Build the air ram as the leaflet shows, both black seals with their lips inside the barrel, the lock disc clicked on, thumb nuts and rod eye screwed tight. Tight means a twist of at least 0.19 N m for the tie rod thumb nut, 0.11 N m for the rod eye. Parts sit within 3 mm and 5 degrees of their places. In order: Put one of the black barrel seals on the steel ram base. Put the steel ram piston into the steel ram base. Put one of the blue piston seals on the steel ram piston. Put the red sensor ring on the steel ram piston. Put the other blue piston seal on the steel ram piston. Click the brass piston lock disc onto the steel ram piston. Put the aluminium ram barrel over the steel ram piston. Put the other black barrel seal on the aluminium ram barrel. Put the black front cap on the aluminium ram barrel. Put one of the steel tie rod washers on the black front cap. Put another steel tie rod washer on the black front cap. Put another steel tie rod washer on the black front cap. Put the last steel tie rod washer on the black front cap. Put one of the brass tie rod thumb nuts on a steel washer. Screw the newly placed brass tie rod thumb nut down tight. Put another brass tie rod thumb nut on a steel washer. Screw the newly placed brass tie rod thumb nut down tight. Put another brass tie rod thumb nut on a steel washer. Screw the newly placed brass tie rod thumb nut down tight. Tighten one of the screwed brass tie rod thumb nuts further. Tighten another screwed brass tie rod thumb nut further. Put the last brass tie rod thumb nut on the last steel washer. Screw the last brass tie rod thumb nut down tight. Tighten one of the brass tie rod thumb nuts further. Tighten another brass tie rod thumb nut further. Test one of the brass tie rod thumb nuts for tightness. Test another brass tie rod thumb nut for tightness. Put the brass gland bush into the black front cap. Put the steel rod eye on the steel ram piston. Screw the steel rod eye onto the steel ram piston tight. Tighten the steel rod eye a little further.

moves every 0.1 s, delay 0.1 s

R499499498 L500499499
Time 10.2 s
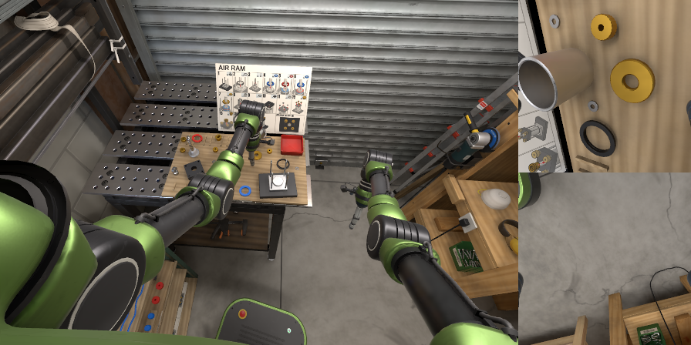C557 R592717347500600500530500595126t500425646i512574647m488574647e573631286 L496696410514588546474548416126t500575645i512426647m488426647e467633316

R500497501502500500500 L500496500501497499500
R502494506504500499500 L500490501503493498500
R505487513508500497500 L501481503505486495500
R507479520513501495500 L502471504507478492500
R510470525518504493500 L502461503508470488500
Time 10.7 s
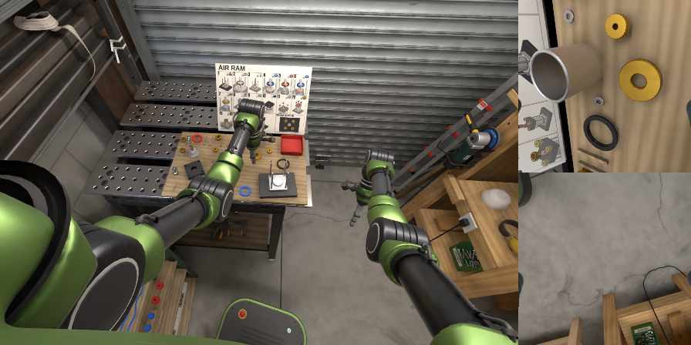C557 R593714350502600506530494595126t500425646i512574647m488574647e573632285 L496692411512586550485552416126t500575645i512426647m488426647e467634315

R513459527521507492500 L502454499507463485500
R516449527523512491500 L502451493503458483500
R518440527525516490500 L503451486499455480500
R520434524526522490500 L505456479493454479500
R520429520526526492500 L507462472488455478500
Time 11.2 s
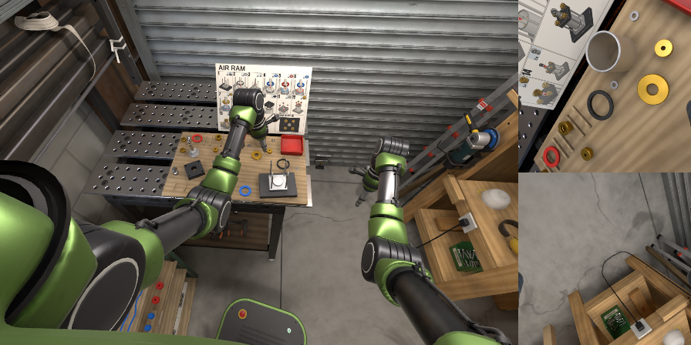C557 R600695364518592535540460582126t500425646i512574647m488574647e571639276 L497672410499581558545553428126t500575645i512426647m488426647e465638310

R520428513525530495500 L508471465482457479500
R519429507525533498500 L508480458478460481500
R517434499524536502500 L507488455475464484500
R514441491522538506500 L504495454473468486500
R509453483519539510500 L501499458475473489500
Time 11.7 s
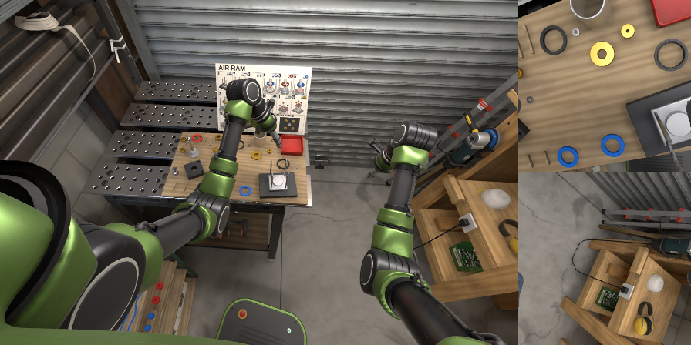C557 R609665368544574551567435536126t500425646i512574647m488574647e570643271 L501662394495595530590517461126t500575645i512426647m488426647e464640308

R505466476516539513500 L497502464478478492500
R499483469513539517500 L493503475484484495500
R494497463509538520500 L489504486490490497500
R489508458506538523500 L487506493494494499500
R484514456504537524500 L487506497497496500500
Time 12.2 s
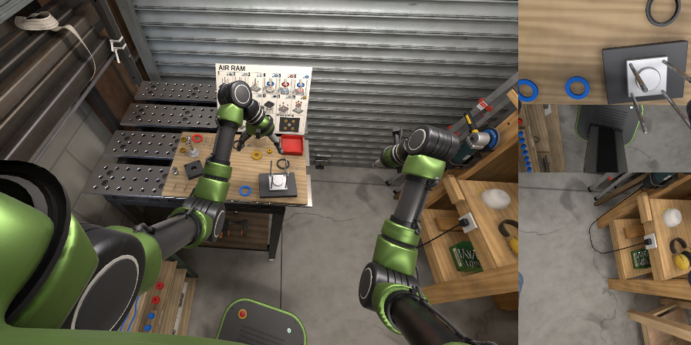C557 R610655355552578534585455473126t500425646i512574647m488574647e569648262 L498664381501600503599500485126t500575645i512426647m488426647e461643305

R479518456502536526500 L488506499498497500500
R476520457500534526500 L489505500498498500500
R474520459498532526500 L491504500
R472520462497529525500 L493503500499499501500
R471518466496527524500
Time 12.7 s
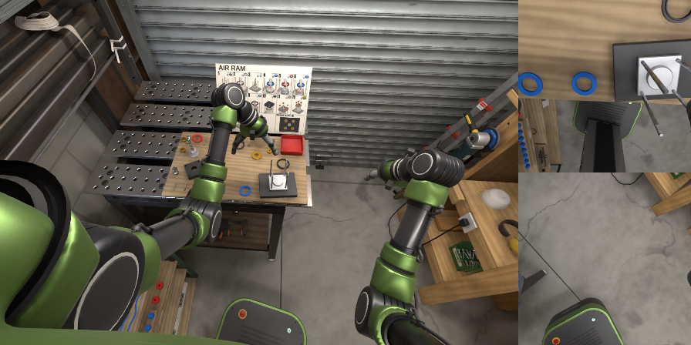C557 R600663338534593514574483435126t500425646i512574647m488574647e566652252 L494666382500600500599500488126t500575645i512426647m488426647e459643305

R472516469496524523500 L497500499
R475513473496521520500
R478511477496517517500
R482508482496513513500
R487505487497509509500
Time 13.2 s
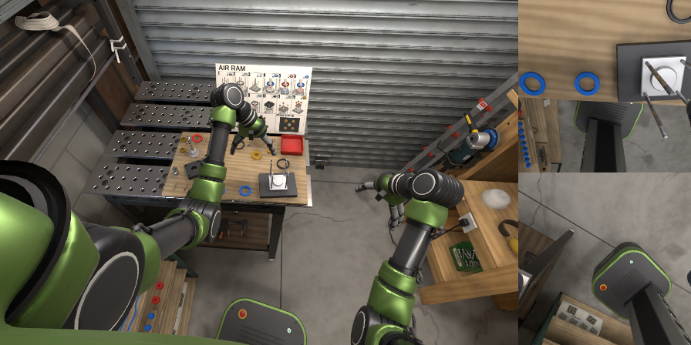C557 R589669326507600502552498415126t500425646i512574647m488574647e562655242 L493667382500600500599500489126t500575645i512426647m488426647e459643305

R493502493498506506500 L500500499
hold
R499500498500501501500
hold
hold
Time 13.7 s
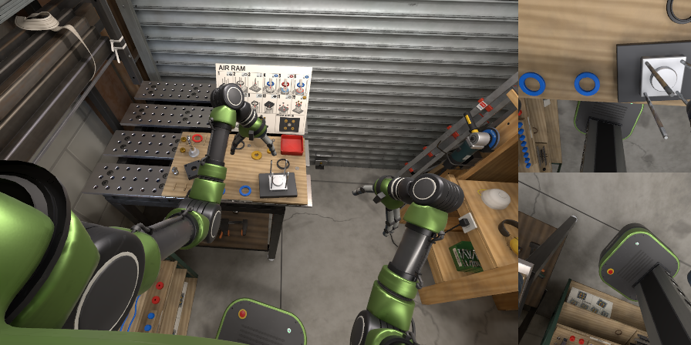C557 R586670324500600500546500411126t500425646i512574647m488574647e561656240 L493667382500600500599500489126t500575645i512426647m488426647e459643305

hold
hold
R499499498 L499498498
hold
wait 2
B501500499
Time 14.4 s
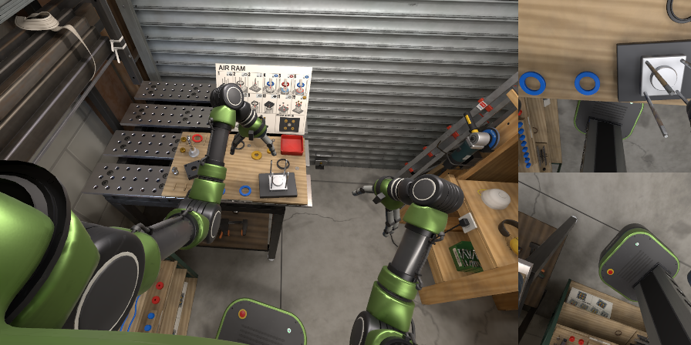C557 R586670324500600500546500411126t500425646i512574647m488574647e561656239 L493666381500600500599500489126t500575645i512426647m488426647e459643305

B509499492
B521498480
B532497469
B537496463
B537496464
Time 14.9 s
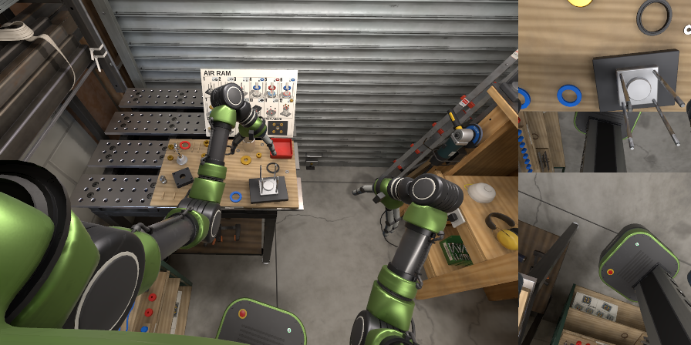C556 R586670325500600500546500411126t500425646i512574647m488574647e562656241 L494666383500600500599500489126t500575645i512426647m488426647e458643305

L502500500 B530497471
B517498483
hold
hold
hold
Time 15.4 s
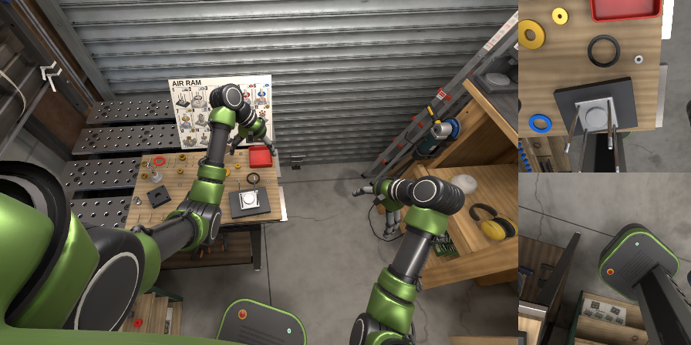C557 R585670322500600500546500411126t500425646i512574647m488574647e560656237 L492666380499600500599501489126t500575645i512426647m488426647e458644303

hold
hold
hold
hold
hold
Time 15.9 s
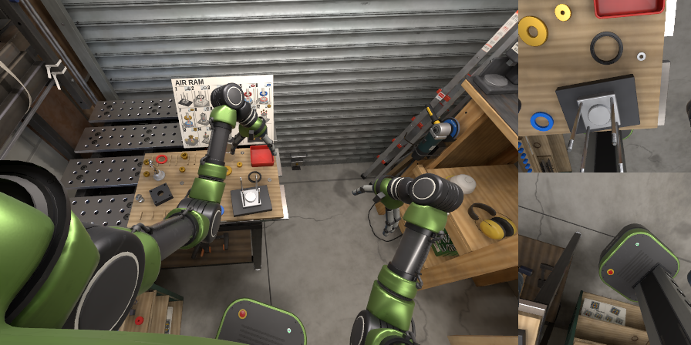C557 R586671324500600500546500411126t500425646i512574647m488574647e561656239 L493667381499600499599501489126t500575645i512426647m488426647e459643304

hold
hold
hold
hold
hold
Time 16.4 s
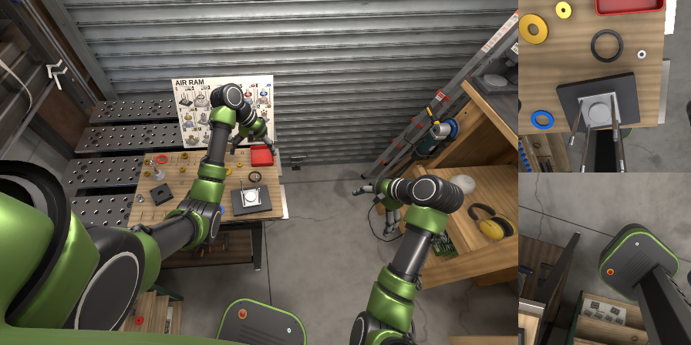C557 R586670324500600500546500411126t500425646i512574647m488574647e562656240 L493666382500600500599500489126t500575645i512426647m488426647e459643306

hold
hold
R499499497
hold
hold
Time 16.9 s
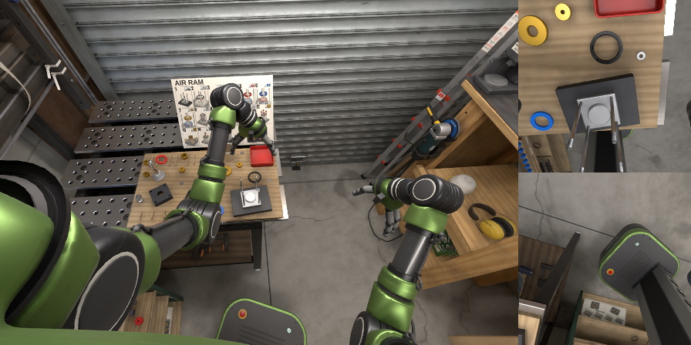C557 R586670323500600500546500411126t500425646i512574647m488574647e561656239 L493666381500600500599500489126t500575645i512426647m488426647e459643305

hold
hold
hold
L500507499t500496500i500504500m500504500
L500517499t500488500i500512500m500512500
